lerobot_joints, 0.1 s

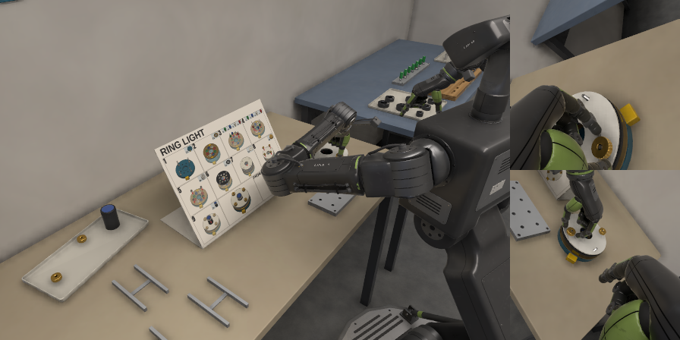R joints 89 85 -66 137 102 -68 10, 328 -231 1040, 0 2 -100, 71 71 1, 72, tips 15 -12 123, 15 105 124, 7 44 75, -10 40 67, -21 39 59. L joints 67 28 -71 113 51 -75 38, 451 -5 908, 1 0 -100, -75 66 -1, 16, tips 12 -25 124, 18 -68 124, 7 -44 71, -10 -40 65, -22 -40 58. Torso joints 384. Base. Camera -372 857 1614, 71 -44 -55, -54 -84 -2
{"right_j1.pos": 89.1, "right_j2.pos": 85.1, "right_j3.pos": -65.8, "right_j4.pos": 137.1, "right_j5.pos": 101.9, "right_j6.pos": -68.5, "right_j7.pos": 9.9, "right_grip.pos": 75, "right_thumb_x.pos": 15.3, "right_thumb_y.pos": -12.0, "right_thumb_z.pos": 123.0, "right_index_x.pos": 14.9, "right_index_y.pos": 105.4, "right_index_z.pos": 123.6, "right_middle_x.pos": 6.6, "right_middle_y.pos": 43.7, "right_middle_z.pos": 74.9, "right_ring_x.pos": -10.3, "right_ring_y.pos": 39.9, "right_ring_z.pos": 66.5, "right_little_x.pos": -21.1, "right_little_y.pos": 38.7, "right_little_z.pos": 59.3, "left_j1.pos": 66.8, "left_j2.pos": 28.4, "left_j3.pos": -70.8, "left_j4.pos": 113.2, "left_j5.pos": 50.9, "left_j6.pos": -74.8, "left_j7.pos": 38.1, "left_grip.pos": 17, "left_thumb_x.pos": 12.2, "left_thumb_y.pos": -25.2, "left_thumb_z.pos": 124.3, "left_index_x.pos": 17.6, "left_index_y.pos": -68.3, "left_index_z.pos": 124.5, "left_middle_x.pos": 6.5, "left_middle_y.pos": -44.3, "left_middle_z.pos": 70.9, "left_ring_x.pos": -10.1, "left_ring_y.pos": -40.5, "left_ring_z.pos": 64.6, "left_little_x.pos": -21.7, "left_little_y.pos": -39.5, "left_little_z.pos": 58.3, "t1.pos": 384.4, "forward.pos": 0.0, "left.pos": 0.0, "turn_left.pos": 0.0}

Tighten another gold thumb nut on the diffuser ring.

{"right_j1.pos": 89.1, "right_j2.pos": 85.1, "right_j3.pos": -65.8, "right_j4.pos": 137.1, "right_j5.pos": 101.9, "right_j6.pos": -68.5, "right_j7.pos": 9.9, "right_grip.pos": 75, "right_thumb_x.pos": 15.8, "right_thumb_y.pos": -12.1, "right_thumb_z.pos": 122.9, "right_index_x.pos": 14.7, "right_index_y.pos": 105.7, "right_index_z.pos": 124.2, "right_middle_x.pos": 6.6, "right_middle_y.pos": 43.7, "right_middle_z.pos": 74.8, "right_ring_x.pos": -10.4, "right_ring_y.pos": 39.9, "right_ring_z.pos": 66.5, "right_little_x.pos": -20.9, "right_little_y.pos": 38.7, "right_little_z.pos": 59.3, "left_j1.pos": 66.8, "left_j2.pos": 28.4, "left_j3.pos": -70.8, "left_j4.pos": 113.2, "left_j5.pos": 50.9, "left_j6.pos": -74.7, "left_j7.pos": 38.1, "left_grip.pos": 12, "left_thumb_x.pos": 17.2, "left_thumb_y.pos": -30.2, "left_thumb_z.pos": 124.3, "left_index_x.pos": 15.6, "left_index_y.pos": -64.3, "left_index_z.pos": 124.5, "left_middle_x.pos": 6.5, "left_middle_y.pos": -44.4, "left_middle_z.pos": 70.7, "left_ring_x.pos": -10.1, "left_ring_y.pos": -40.5, "left_ring_z.pos": 63.8, "left_little_x.pos": -21.4, "left_little_y.pos": -39.5, "left_little_z.pos": 58.0, "t1.pos": 384.4, "forward.pos": -0.1, "left.pos": 0.2, "turn_left.pos": 0.0}
